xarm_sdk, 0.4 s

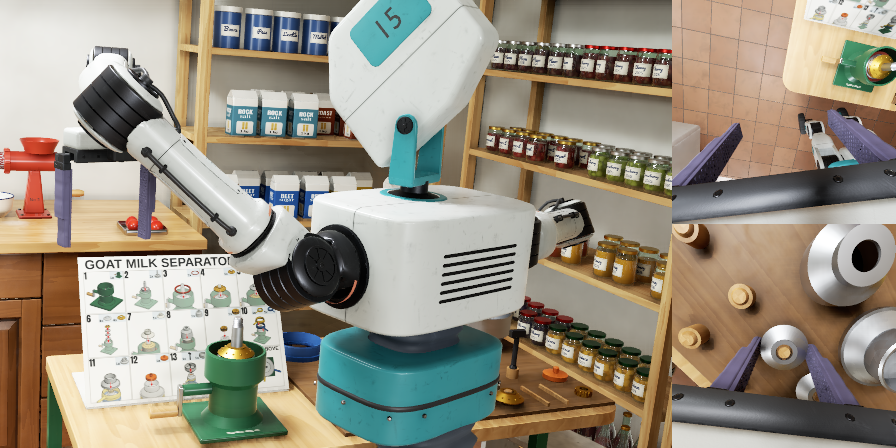R 354 -396 829, 0 0 -100, 44 -90 0, 67. L 426 310 1208, 0 0 -100, 0 -100 0, 128. Base. Camera -799 1010 1530, 70 -69 -20, -69 -72 8
right.set_servo_cartesian([354.4, -396.1, 829.2, 179.8, 0.1, 25.9])
right.set_gripper_position(446)
left.set_servo_cartesian([425.8, 310.2, 1207.8, 180.0, 0.0, 0.0])
left.set_gripper_position(850)
base.move(0.0, 0.0, 0.0)

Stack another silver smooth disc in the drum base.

right.set_servo_cartesian([354.4, -396.1, 833.2, 179.9, 0.0, 26.0])
right.set_gripper_position(406)
left.set_servo_cartesian([425.8, 309.9, 1207.5, 180.0, 0.0, 0.0])
